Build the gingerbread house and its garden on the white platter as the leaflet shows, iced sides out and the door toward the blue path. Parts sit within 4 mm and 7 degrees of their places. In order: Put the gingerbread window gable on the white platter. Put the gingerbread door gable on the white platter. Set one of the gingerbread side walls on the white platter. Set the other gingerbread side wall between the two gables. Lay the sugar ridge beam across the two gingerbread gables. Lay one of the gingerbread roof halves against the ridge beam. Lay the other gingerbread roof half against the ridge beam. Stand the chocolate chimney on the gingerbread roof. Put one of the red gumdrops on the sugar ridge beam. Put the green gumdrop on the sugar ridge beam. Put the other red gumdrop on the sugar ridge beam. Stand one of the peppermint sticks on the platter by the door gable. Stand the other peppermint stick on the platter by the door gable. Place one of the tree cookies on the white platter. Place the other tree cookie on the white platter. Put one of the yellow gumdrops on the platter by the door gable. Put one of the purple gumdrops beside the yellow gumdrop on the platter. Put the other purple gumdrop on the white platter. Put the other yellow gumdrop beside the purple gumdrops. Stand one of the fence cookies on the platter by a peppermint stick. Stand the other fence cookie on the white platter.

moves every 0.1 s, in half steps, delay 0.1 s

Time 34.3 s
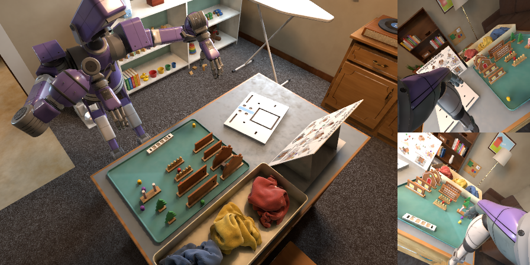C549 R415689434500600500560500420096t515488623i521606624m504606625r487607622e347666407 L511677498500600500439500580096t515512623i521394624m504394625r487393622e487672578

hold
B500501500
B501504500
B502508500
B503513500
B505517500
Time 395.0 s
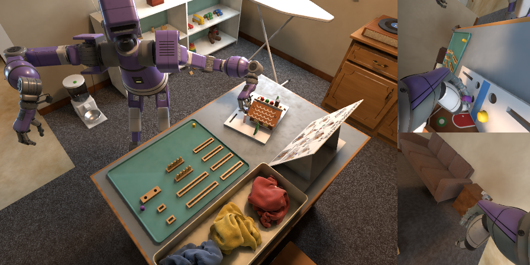C549 R327705418500600500458500409033t515522625i524571626m506571625r490540566e292662502 L566739494529586458580503560010t515467624i524440625m506442625r490457557e512710561

L500500500499500506500
L500500500497502520500
L500502498496502522500
L498504498
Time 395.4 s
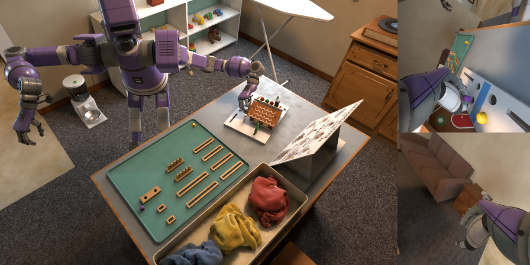C549 R327705418500600500458500409033t515522625i524571626m506571625r490540566e292662502 L565739494521587456580511559010t515467624i524440625m506442625r490457557e513710560

L498504500
L500504502
hold
L500504500
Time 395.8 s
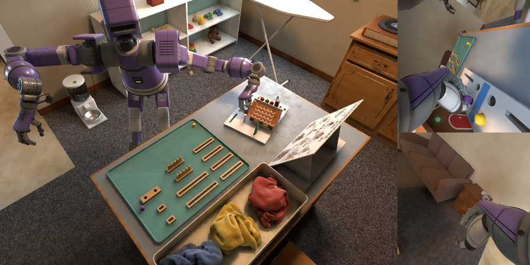C549 R327705418500600500458500409033t515522625i524571626m506571625r490540566e292662502 L565740494518588456580513559010t515467624i524440625m506442625r490457557e514710558

L500504500
L500502502
L499502504
L499502504502500500500
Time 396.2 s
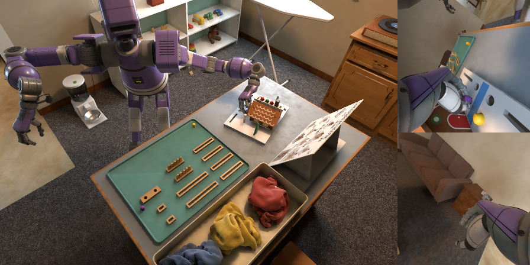C549 R327705418500600500458500409033t515522625i524571626m506571625r490540566e292662502 L565740494519588456580513559010t515467624i524440625m506442625r490457557e514710558

L500500500504500501500
L500500498508500501500
L501500496512500502500
L501502496514500502500
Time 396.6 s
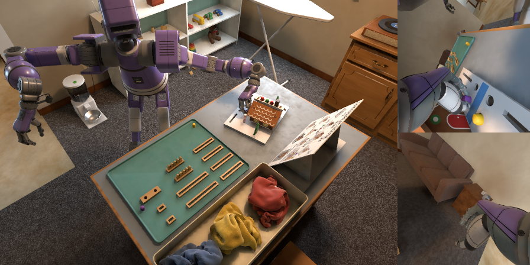C549 R327705418500600500458500409033t515522625i524571626m506571625r490540566e292662502 L565740494518590460579511560010t515467624i524440625m506442625r490457557e515709559

L501502496514500502500t502493498i499505499r500501501
L501502496512500502500
L501502496510500502500
L500502498508500501500
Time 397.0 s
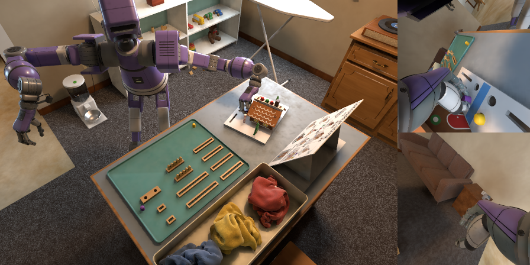C549 R327705418500600500458500409033t515522625i524571626m506571625r490540566e292662502 L565741494517593468579507560011t515467624i524440626m506442625r490458557e518707558

hold
hold
hold
Lt502492498m500503498r500499499
Li499506498
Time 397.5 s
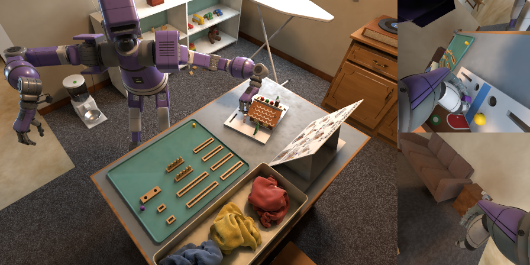C549 R327705418500600500458500409033t515522625i524571626m506571625r490540566e292662502 L565741494516594471579505561011t515467624i524440626m506442625r490458557e519706557

Lt502490497m500504498
hold
Lt501492498i499505498m500503499
Lt500497500i500502500m500501500
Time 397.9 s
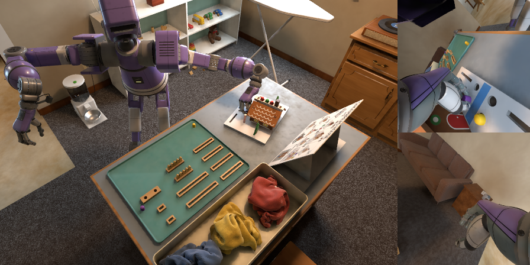C549 R327705418500600500458500409033t515522625i524571626m506571625r490540566e292662502 L565741494516594470579505561010t515467624i524440626m507442624r490457557e519706557

Lt500501500i500499500m500499500
Lt500501500
Lt500502500i500497500m500498500
Lt500502500i500497500m500497500
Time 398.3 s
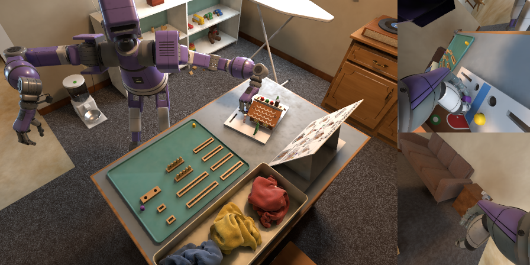C549 R327705418500600500458500409033t515522625i524571626m506571625r490540566e292662502 L565741494516594470579505561013t515469625i524440626m507441625r490457557e519706557

Lt500505500i500493500m500494500r500501501
Li500492500m500494500r500502505
L500500498t500502500i500493500r500502506
Li500495500m500497501r500502506
